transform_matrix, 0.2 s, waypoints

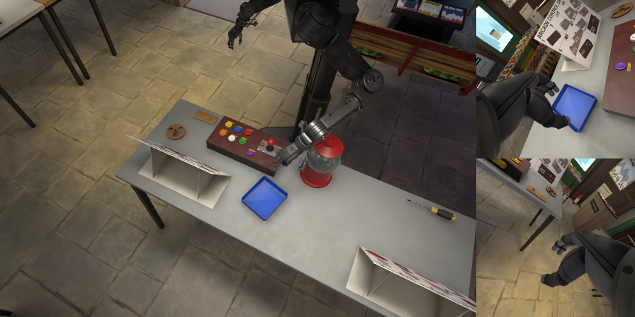R 345 -283 951, 0 0 -100, 77 64 0, 50, tips 13 8 105, 20 70 106, 5 71 105, -8 33 56, -18 33 50. L 169 579 1029, 1 -1 -100, -94 -33 0, 50, tips 12 -8 105, 20 -71 105, 6 -71 105, -8 -33 55, -18 -33 50. Base. Camera 386 1235 2090, -2 -54 -84, -100 3 0
right matrix: -0.644 0.765 0.003 0.345 0.765 0.644 0.002 -0.283 0.000 0.003 -1.000 0.951; gripper: 0.050; thumb: 0.013 0.008 0.105; index: 0.020 0.070 0.106; middle: 0.005 0.071 0.105; ring: -0.008 0.033 0.056; little: -0.018 0.033 0.050
left matrix: 0.331 -0.944 0.008 0.169 -0.944 -0.331 -0.007 0.579 0.009 -0.005 -1.000 1.029; gripper: 0.050; thumb: 0.012 -0.008 0.105; index: 0.020 -0.071 0.105; middle: 0.006 -0.071 0.105; ring: -0.008 -0.033 0.055; little: -0.018 -0.033 0.050
base: 0.000 0.000 0.000

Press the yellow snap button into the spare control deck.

right matrix: -0.644 0.765 0.002 0.347 0.765 0.644 0.001 -0.283 0.000 0.002 -1.000 0.950; gripper: 0.049; index: 0.020 0.070 0.105; middle: 0.005 0.070 0.105; ring: -0.009 0.033 0.056
left matrix: 0.339 -0.941 0.004 0.165 -0.941 -0.339 -0.004 0.586 0.005 -0.003 -1.000 1.029; gripper: 0.051; thumb: 0.013 -0.008 0.105
base: 0.000 -0.001 0.000
